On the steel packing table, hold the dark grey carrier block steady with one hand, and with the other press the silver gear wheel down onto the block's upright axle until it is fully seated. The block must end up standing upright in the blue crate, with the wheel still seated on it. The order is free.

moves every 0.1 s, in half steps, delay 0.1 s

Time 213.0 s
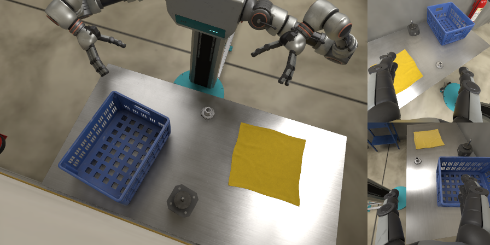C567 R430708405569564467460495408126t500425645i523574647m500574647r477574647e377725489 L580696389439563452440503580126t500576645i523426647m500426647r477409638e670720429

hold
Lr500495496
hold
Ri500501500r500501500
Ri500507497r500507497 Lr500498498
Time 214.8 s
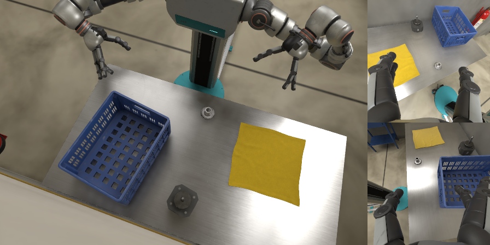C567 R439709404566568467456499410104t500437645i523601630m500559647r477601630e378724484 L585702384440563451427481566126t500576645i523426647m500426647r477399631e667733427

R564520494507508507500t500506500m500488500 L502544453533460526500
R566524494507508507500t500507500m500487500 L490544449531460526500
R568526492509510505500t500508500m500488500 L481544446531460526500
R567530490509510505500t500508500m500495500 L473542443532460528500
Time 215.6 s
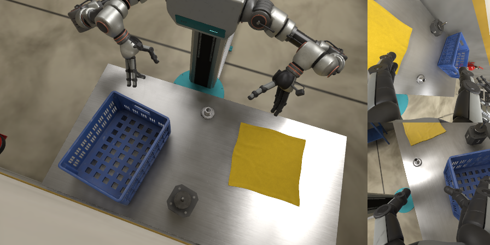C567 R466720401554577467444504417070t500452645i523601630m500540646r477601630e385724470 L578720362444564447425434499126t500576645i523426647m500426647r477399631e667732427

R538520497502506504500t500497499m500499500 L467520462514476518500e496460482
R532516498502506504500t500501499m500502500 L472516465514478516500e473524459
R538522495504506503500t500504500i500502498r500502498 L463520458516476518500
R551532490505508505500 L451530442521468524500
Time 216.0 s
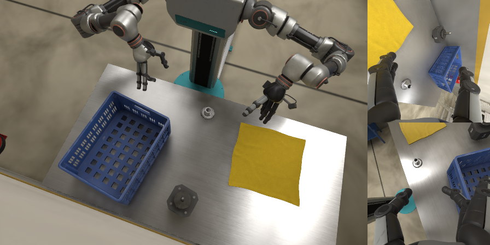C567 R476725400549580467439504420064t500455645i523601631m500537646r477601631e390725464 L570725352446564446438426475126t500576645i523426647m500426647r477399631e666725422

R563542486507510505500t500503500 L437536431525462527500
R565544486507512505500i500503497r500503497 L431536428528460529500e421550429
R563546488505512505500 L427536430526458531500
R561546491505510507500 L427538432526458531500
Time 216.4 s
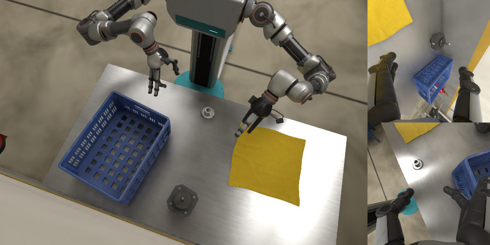C567 R488734397544584468434506425062t500459645i523601631m500539646r477601631e398726454 L558733338448564444463423447126t500576645i523426647m500426647r477399631e650738406

R559548491505510507500 L429538432526458531500
R559548489505512505500 L433536432524458531500
R559548489505512505500 L433536432524458531500
R557548491505512505500 L432534434524458533500
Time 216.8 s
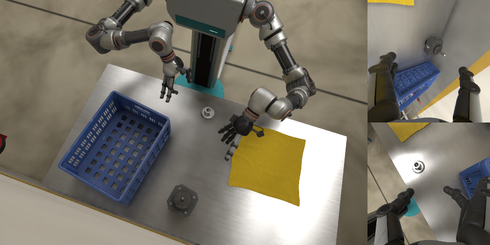C567 R501744395536587468427505431062t500459645i523601631m500539646r477601631e408729445 L542741323450564441501432426126t500576645i523426647m500426647r477399631e631747395

R557546491505512505500 L430534438522456534500
R555544489505512507500 L434534441522456534500
R551544490503512508500 L439532443522458534500
R549546490503510506500 L443534444522458534500
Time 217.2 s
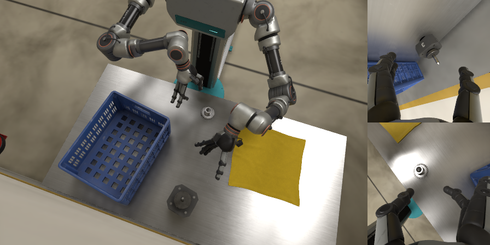C567 R514755393529591469421504439062t500459645i523601631m500539646r477601631e421732437 L526748309454563437540452422126t500576645i523426647m500426647r477399631e611753389

R545546492503510506500 L445536446520458534500
R541542493503512506500 L452536451518458534500
R537536493503510506500 L463532458518462530500
R532530494502508504500 L476526469513468525500
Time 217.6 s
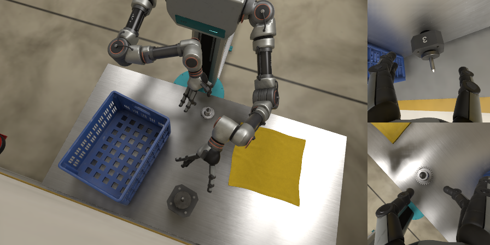C567 R524765391521593469416501446062t500459645i523601631m500539646r477601631e435736432 L513757296458563434575482436126t500576645i523426647m500426647r477399631e590756387

R526524497502508504500 L483520476511474521500
R518516500 L490518483508480517500
R510510501500504502500 L495512489505486511500
R506504499 L497506494e500498500
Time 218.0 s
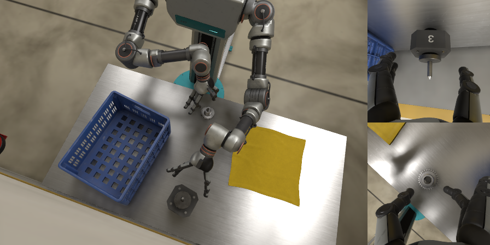C567 R529770390517594470413500450062t500459645i523601631m500539646r477601631e439737431 L509760291461562432586498448126t500576645i523426647m500426647r477399631e585757388

R502502500
hold
hold
R503508494e504494498 L492512483
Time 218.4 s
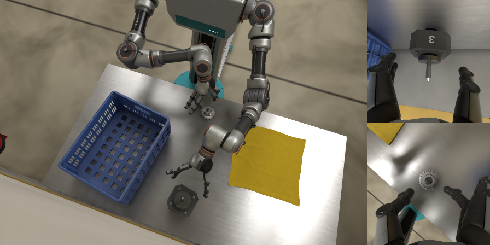C567 R530771390517594470413500451062t500459645i523601631m500539646r477601631e441738431 L509761291461562432587500451126t500576645i523426647m500426647r477399631e585756387

R508518487 L483526464e483476490
R510528485 L481534456498502500500e482470488
R510534487 L485540458
R509534491 L486538467
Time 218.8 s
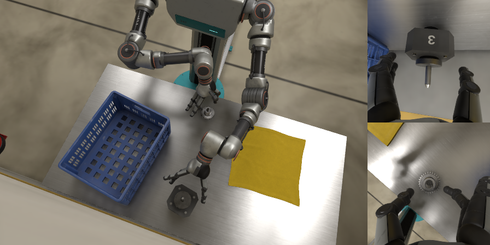C567 R531774388516594470413500451062t500459645i523601631m500539646r477601631e442738431 L506766284461562432587500450126t500576645i523426647m500426647r477399631e582752386

R505530493 L489532477
R504524498 L492524485
R504522500 L495522489
R502518498 L499516492
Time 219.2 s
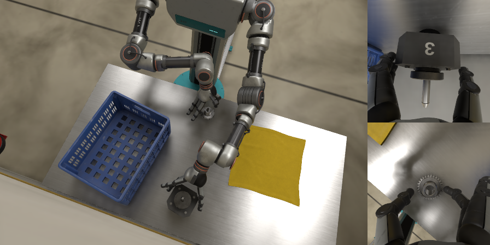C567 R533781386517594470413500451062t500459645i523601631m500539646r477601631e443742431 L504773279461562432587500450126t500576645i523426647m500426647r477399631e576750385

R500512498 L499512494
R500506500
R500502500 L498502500
L500502500
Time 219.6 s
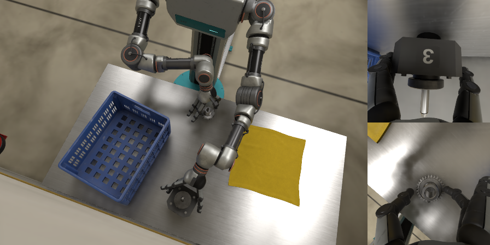C567 R533784386517594470413500451062t500459645i523601631m500539646r477601631e444743432 L503775278461561432587500450126t500576645i523425646m500426647r477399631e575749385

hold
Rt500503500i500502498m500497500r500502498 Lt500497500m500503500r500498498
R500500502t500508500m500492500 Lt500492500m500508500
R499500506t500512500m500488500 Lt500488500m500512500
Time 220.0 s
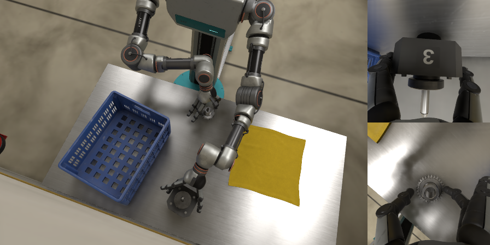C567 R533784386517594470413500451060t500460645i523600631m500538646r477600631e444743432 L503776278461561432587500450126t500574645i523425646m500428647r477400631e575749385

Rt500512500m500488500 Lt500489500m500511500
Rt500512500m500488500 Lt500491499m500497500
Rt500512500m500488500 Lt500493499
Rt500512500m500502500 Lt500496501i500505502m500507501
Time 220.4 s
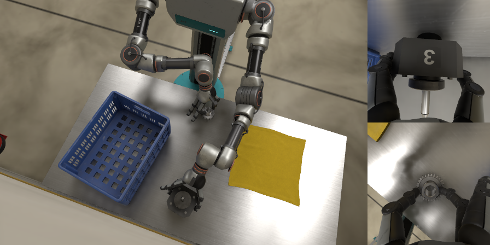C567 R533784387517594470413500451034t500474645i523600632m500526647r477600632e443743432 L503776278461561432587500450111t500561645i523426646m500433646r477400632e575749385

Rt500502499m500495498 Lt500487504i500519506m500523503r500500499
Rt500513494i500500499m500474489r500500499 Lt500471503i500532507m500533502r500503502
Rt500524487i500497502m500456476r500497502 Lt500463500i500532505m500533501r500505504
Rt500531483i500495504m500452470r500495504 Lt500461499i500526504m500532501r500505504
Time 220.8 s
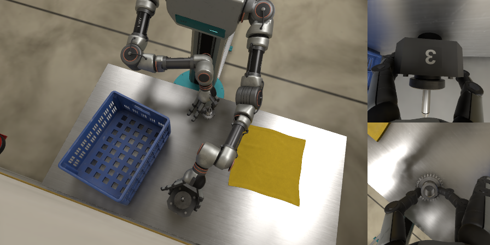C567 R533784387517594470413500451027t500477644i523597634m500522646r477597634e443743432 L503776278461561432587500450106t500561646i523436649m500438647r477406637e575749385

Ri500495503m500454471r500495504 Li500522504m500532501r500503502
Rt500532484i500497502m500453471r500497502 Lr500502502
Rt500527487i500498502m500458477r500497502 Lt500463499i500523504m500534501r500502501
Rt500521491i500498501m500465484r500496503
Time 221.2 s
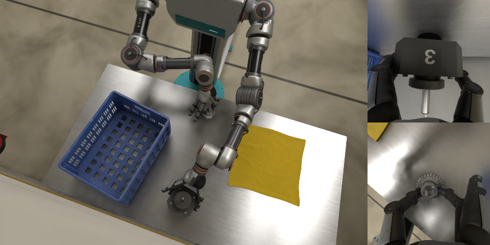C567 R533784387517594470413500451026t500478644i523588641m500522646r477590639e443743432 L503776278461561431587500450106t500560647i523435649m500437647r477410639e575749385

Rt500515494i500498501m500474490r500494504
R500496500t500514495m500475491r500497502
Ri500497501r500499500
hold
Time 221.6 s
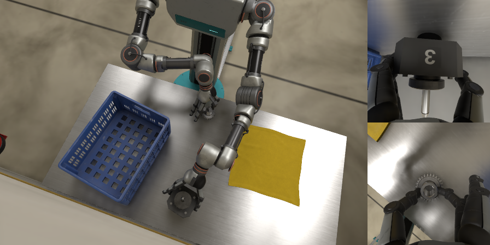C567 R533784387517594470413500451028t500477644i523585642m500523646r477586642e443743432 L503776278461561431587500450106t500560646i523435649m500437647r477415643e575750385

Ri500497501r500503498
Ri500496502m500476491
R502488500i500495502
R502470498
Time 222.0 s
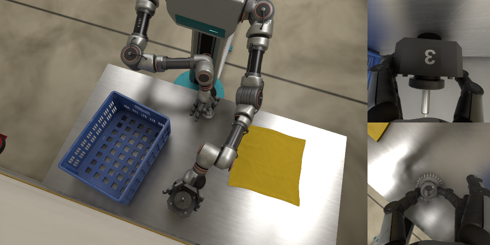C567 R533784387517594470413500451028t500477644i523581644m500522646r477585643e443743432 L503776278461561431587500450106t500560646i523435649m500437647r477415643e575749385

R500446500
R496420502t500517494m500473489e498454486
R490412503t500521492m500468486e494450487
R486422504t500524490m500464482e491456491
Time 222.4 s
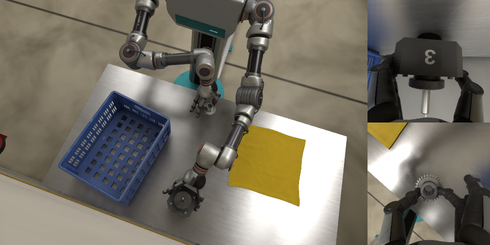C567 R532770387517594470413500451027t500477644i523578645m500522646r477586642e443738430 L503776278461561432587500450106t500560646i523435649m500437647r477415643e575750385

R483440506t500527487m500460478 Li500522504m500535501
R479460509t500530485m500456474
R479478507t500533483m500453470
R481488506
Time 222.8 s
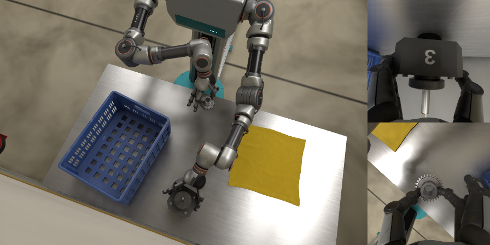C567 R528759389517594470413500451026t500478644i523578645m500522646r477586642e441731429 L503776278461561432587500450106t500560646i523435648m500437647r477415643e575750385

R486494504
R494496503
hold
hold
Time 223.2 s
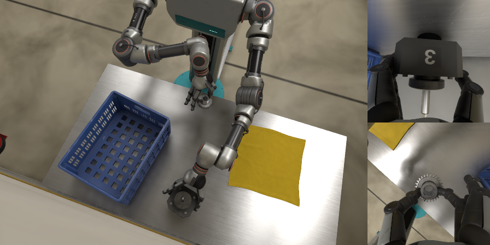C567 R526758389517594470413500451026t500478644i523578645m500522646r477586642e438730430 L503776278461561432587500450106t500560646i523435648m500437647r477415643e575750385

hold
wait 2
R500500500
hold
hold
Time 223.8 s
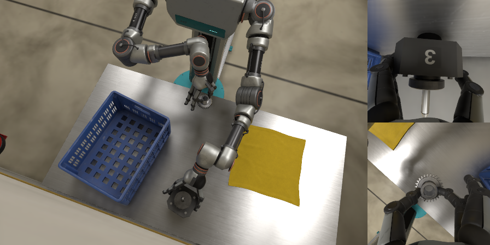C567 R526759389517594470413500451026t500478644i523578645m500522646r477586642e438731430 L503776278461561432587500450106t500560646i523435648m500437647r477415643e575750385

Li500521504m500536501
hold
R498494500
R477476497500506500500
R453456492502514500500
R432444488502520500500
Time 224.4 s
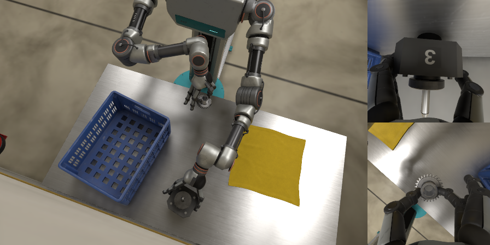C567 R522755389516594470411500454026t500478644i523578645m500522646r477586642e435728430 L503776278461561432587500450106t500560646i523435648m500437647r477415643e575750385

R424442485502522502500
R419440484502520502500e449442514
R417440484502520502500e440432521
R415442484500520500500e448448522
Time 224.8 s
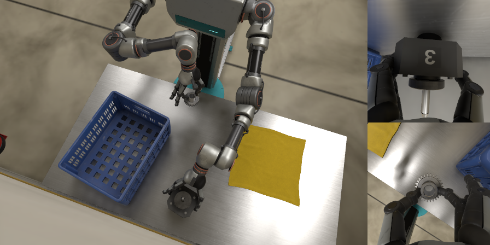C567 R508745386511594469406500467026t500478644i523578645m500522646r477586642e427721433 L503776278461561432587500450106t500560646i523435648m500437647r477415643e575750385

R415448482500518500500e447446529 Le500500500
R413452480502518502500e446440533 Li500520504m500537501
R411452479502518502500e454452532
R411456481500518500500e457472531
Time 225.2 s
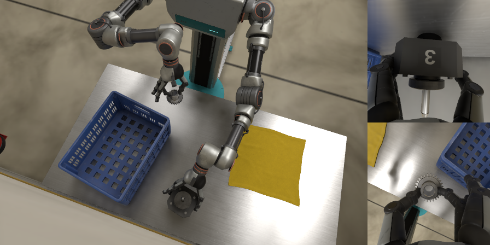C567 R486732381506595469402500482026t500478644i523578645m500522646r477586642e412707441 L503776278461561432587500450106t500560646i523435648m500437647r477415643e575750385

R409458483500518500500e463480529
R407460481500518502500e464466533 L500496500
R407462479498520502500e464454537 L500494500
R407464483498520500500e466462536 L500488498
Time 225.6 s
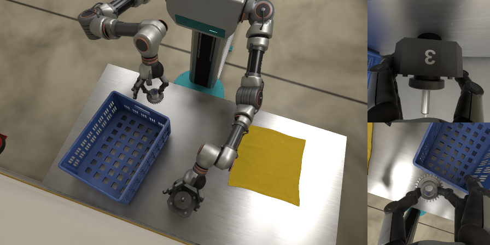C567 R469725377502595468400500494026t500478644i523578645m500522646r477586642e406703446 L503776278461562432587500450106t500560646i523435648m500437647r477415643e575750385

R406466487498518500500 L500482498
R406472487498518500500 L500476500
R406474487498520502500 L498470502
R412478489498520502500 L500468504
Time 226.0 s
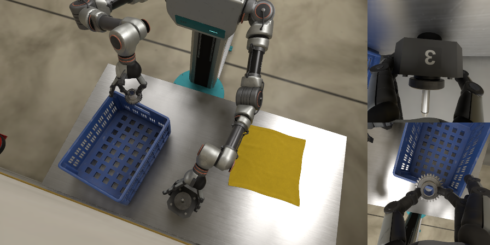C567 R445718372497595468401500510026t500478644i523578645m500522646r477586642e398698454 L503774277461562432587500450106t500560646i523435648m500437647r477415643e575748385

R422484489496518500500 L501464508i500519504
R437492492496516500500 L503470506
R455496495498512502500 L500478504
R476496499 L500486504
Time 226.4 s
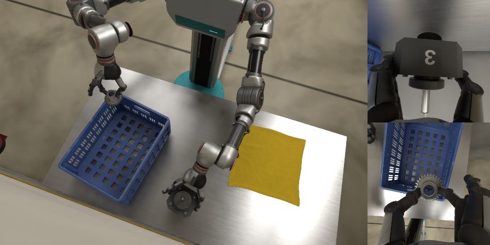C567 R430716370493594467402501522026t500478644i523578645m500522646r477586642e396698457 L503769277461562432587500450106t500560646i523435648m500437647r477415643e575747384

hold
hold
hold
hold
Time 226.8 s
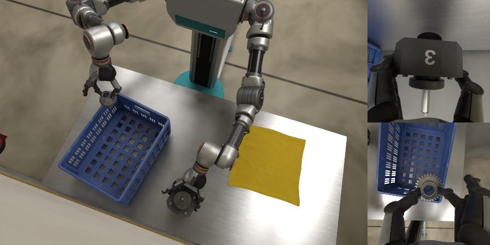C567 R427716369491594467403500524026t500478644i523578645m500522646r477586642e395698457 L503769277461562432587500450106t500560646i523435648m500437647r477415643e575747384

hold
R503494506 L501490506500500502500
R503492508 L501488508i500518503m500538500
hold
hold
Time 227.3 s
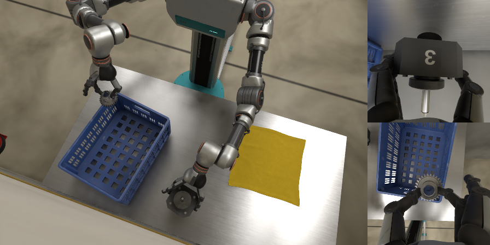C567 R427716369491594467403500524026t500478644i523578645m500522646r477586642e395698457 L503768277460562432587501450106t500560646i523435648m500437647r477415643e575747384

hold
hold
L501464506e507480489
L499432508e512466486
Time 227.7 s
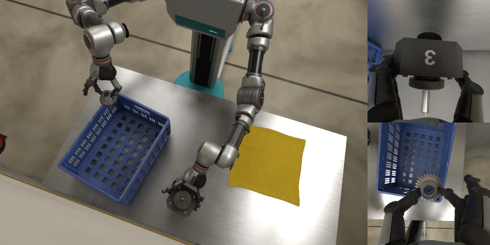C567 R427716369491594467403500524026t500478644i523578645m500522646r477586642e395698457 L503768278461562432587501450106t500560646i523435648m500437647r477415643e575747384

L495404509498502500500
L486396516
L472390521500504500500
L463396531500506500500
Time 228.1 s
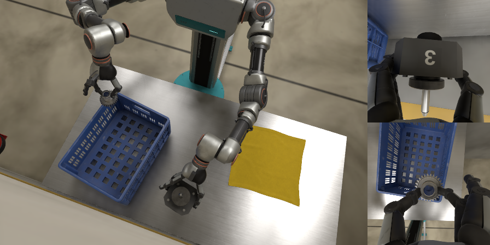C567 R427716369491594467403500524026t500478644i523578645m500522646r477586642e395698457 L501749279460562432586500449106t500560646i523435648m500437647r477415643e576738381

L452406538500508500500
L443416543500508500500
L431428549500508500500
L426442553498510500500
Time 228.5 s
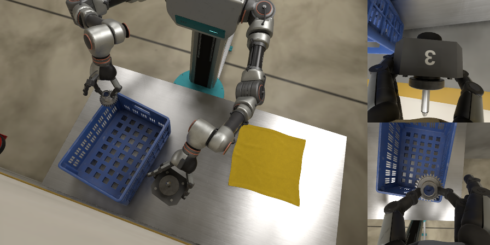C567 R427716369491594467403500524026t500478644i523578645m500522646r477586642e395698457 L489731287456562435583500444106t500560646i523435648m500437647r477415643e570729380

L422456558500510502500t500463499i500516504
L422466558500510502500
L419474560500512500500
L417482562500512500500e459478511
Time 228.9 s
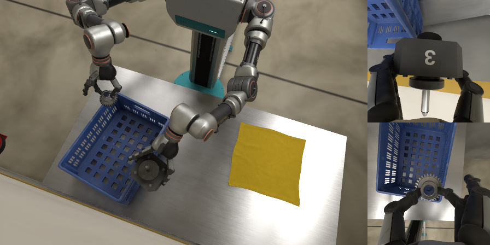C567 R427716369491594467403500524026t500478644i523578645m500522646r477586642e395698457 L469723300451562439578500437106t500560646i523435648m500437647r477415643e558723382

L415486563498510502500
L415488561498510502500
L415498561500510500500
L417502561500510500500
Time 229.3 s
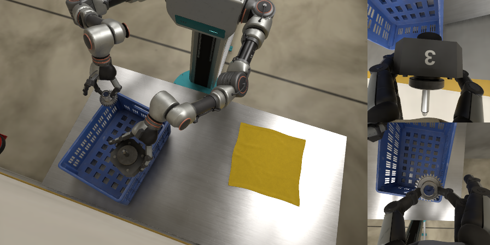C567 R427716369491594467403500524026t500478644i523578645m500522646r477586642e395698457 L452723311447562442574500432106t500560646i523435648m500437647r477415643e551720384

L422502558498508502500
L434502550498506502500e462480519
L449498541500504500500
L463496531500504500500
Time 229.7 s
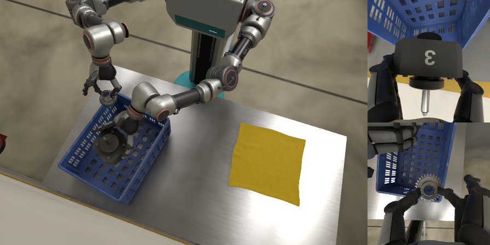C567 R427716369491594467403500524026t500478644i523578645m500522646r477586642e395698457 L435725322444562445570500429106t500560646i523435648m500437647r477415643e540717390

L482494518t500462498i500516503m500539500
hold
hold
hold
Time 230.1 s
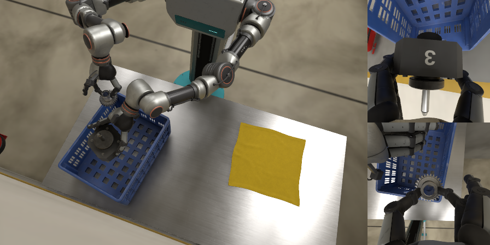C567 R427716369491594467403500524026t500478644i523578645m500522646r477586642e395698457 L431726324443562446569500428106t500560646i523435648m500437647r477415643e536715392

hold
hold
L497524506
L493560507
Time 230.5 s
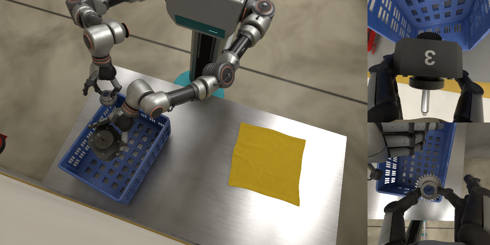C567 R427716370491594467403500524026t500478644i523578645m500522646r477586642e395698457 L431726324443562446569500428106t500560646i523435648m500437647r477415643e536715392

R502498502 L495586507
R502504498500502500500 L497590506
R502518482 L501592506
R500532466498504500500e512510482 L503586506e512538499
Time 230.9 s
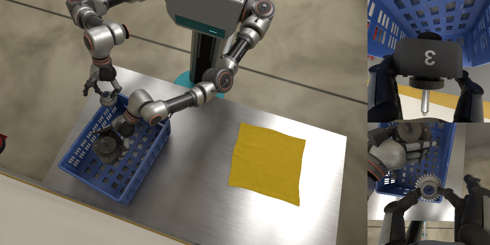C567 R427717368491594467403500525026t500478644i523578645m500522646r477586642e395698457 L429746325443562446569500428106t500560646i523435648m500437647r477415643e537725392

R497534458498504500500 L505580505e512530499
R495528460 L504570503i500515503m500540500e506530503
R496518470500502500500 L505554505e502528504
R497510478 L503536506e500520504
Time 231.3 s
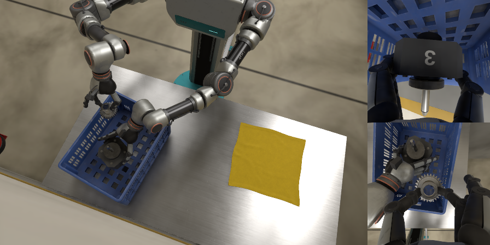C567 R426725359491594468404500527026t500478644i523578645m500522646r477586642e399701453 L429765325443562446569500428106t500560646i523435648m500437647r477415643e538733393

R498504486498502500500 L503524506e498516504
R501502490 L501518506e498512504
R503502492 L501514506e498506502
R501504490498502502500 L502506504e500504500
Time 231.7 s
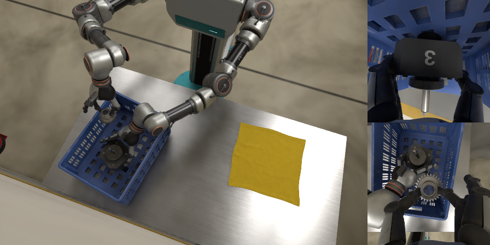C567 R425727355491594468404500528026t500478644i523578645m500522646r477586642e401702450 L429772325443562446569500428106t500560646i523435648m500437647r477415643e538737394

R497510478 L502500502e500502500
R497518462500502500500 L502502502e498502500
R496522454500504500500
R497520456498504500500 Lt500463499i500514503m500541500
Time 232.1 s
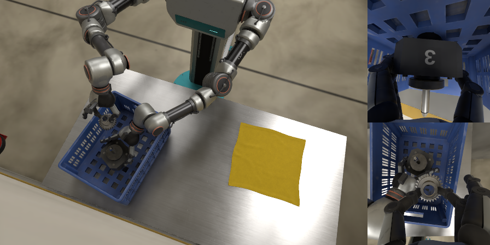C567 R424731349490594468404500529026t500478644i523578645m500522646r477586642e405703446 L429772326443561446569500428106t500560646i523435648m500437647r477415643e538738395

R498514464
R497506472498502500500
R497502478
R500502484
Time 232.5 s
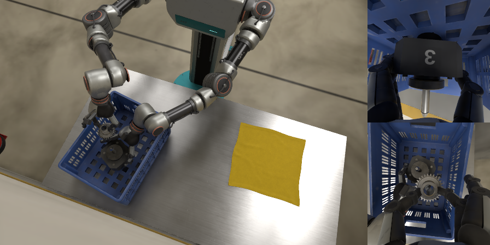C567 R424734341490594468405500531026t500478644i523578645m500522646r477586642e412704441 L429773326443561445569500428106t500560646i523435648m500437647r477415643e538738395

R499500492
hold
hold
hold
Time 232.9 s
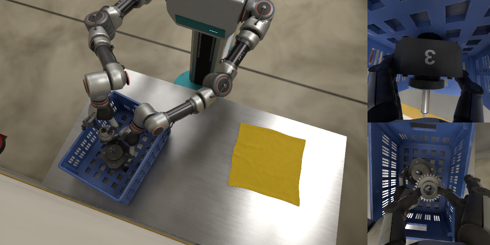C567 R423735339489594467405500531026t500478644i523578645m500522646r477586642e414704440 L429773326443561445569500428106t500560646i523435648m500437647r477415643e538738395

hold
hold
R500498498
hold
hold
